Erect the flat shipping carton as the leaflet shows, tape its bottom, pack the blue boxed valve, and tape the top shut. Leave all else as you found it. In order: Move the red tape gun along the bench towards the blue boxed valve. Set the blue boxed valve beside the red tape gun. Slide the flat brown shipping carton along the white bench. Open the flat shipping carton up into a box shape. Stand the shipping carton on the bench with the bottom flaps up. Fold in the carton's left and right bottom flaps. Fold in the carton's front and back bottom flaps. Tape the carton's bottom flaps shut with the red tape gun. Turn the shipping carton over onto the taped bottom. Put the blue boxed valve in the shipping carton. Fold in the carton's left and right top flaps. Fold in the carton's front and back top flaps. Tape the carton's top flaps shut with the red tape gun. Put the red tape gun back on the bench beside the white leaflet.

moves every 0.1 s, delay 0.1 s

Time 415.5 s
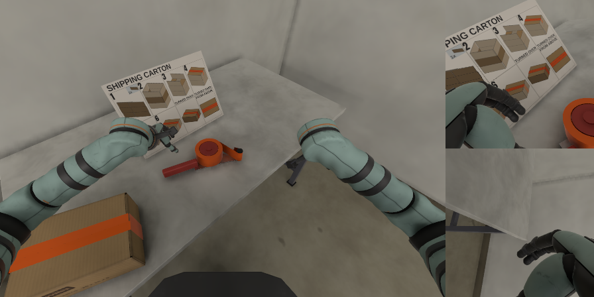C551 R573609334557582493513500599071t513498605i518581605m504581605e602596272 L460612347538591517539501408049t513491604i518430605m504430605e394593275 E500545

L501545500500499500500
L504543501
L507540502500499500500
L508537503e511511498
L507531503
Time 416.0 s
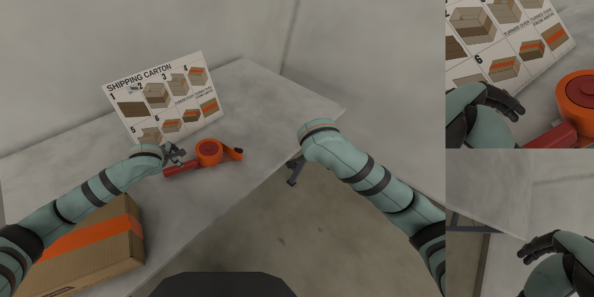C551 R573609334557582493513500599071t513498605i518581605m504581605e603596272 L461634348538591517541500409049t513491604i518430605m504430605e399602269 E500545

L506524502
L504513500
L500503499
hold
Lt500497500i500503500m500503500
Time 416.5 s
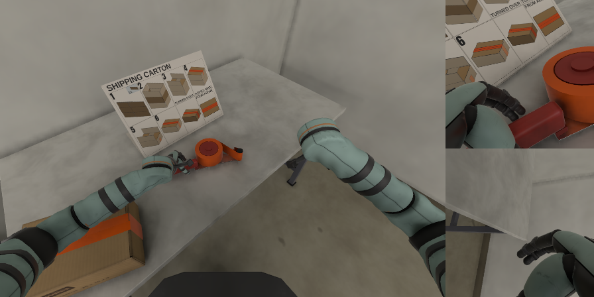C551 R573609334557582493513500599071t513498605i518581605m504581605e602596272 L464647350538591517541500409049t513491604i518430605m504430605e402605269 E500545

Lt500494500i500505500m500505500
Li500505500m500505500
Lt500495500i500505500m500505500
Lt500496500i500505500m500505500
Lt500496500i500505500m500505500
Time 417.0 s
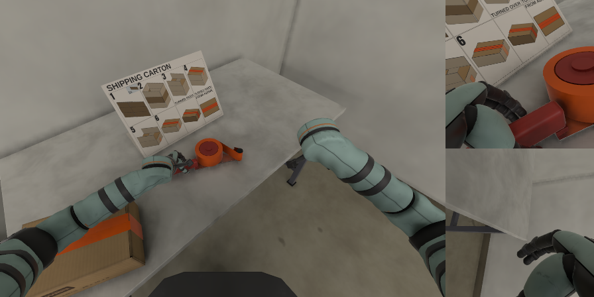C551 R573609334557582493513500599071t513498605i518581605m504581605e602596272 L464647350538591517541500409039t513487604i518435605m504435605e402605269 E500545

Lt500496500i500505500m500505500
L500499499t500496500i500505500m500505500
Lt500496500i500505500m500505500
Lt500496500i500505500m500505500
Lt500496500i500505500m500505500
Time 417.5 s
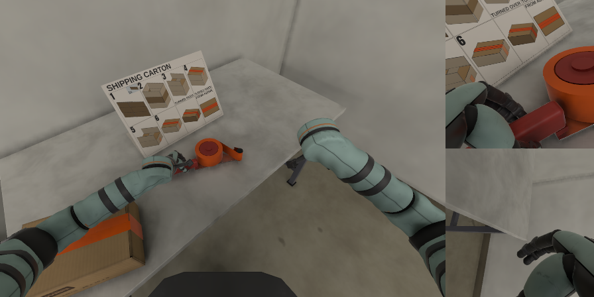C551 R573609334557582493513500599071t513498605i518581605m504581605e602596272 L464647350538591517541500409025t513481604i518443605m504443605e402605269 E500545

Lt500496500i500505500m500503500
Lt500495500i500502500m500500499
Lt501489497i500507498m500504498
Lt502478492i499515494m500508496
Lt503469486i499521490m500512495
L500498499i499520491
Li500521491m500512496
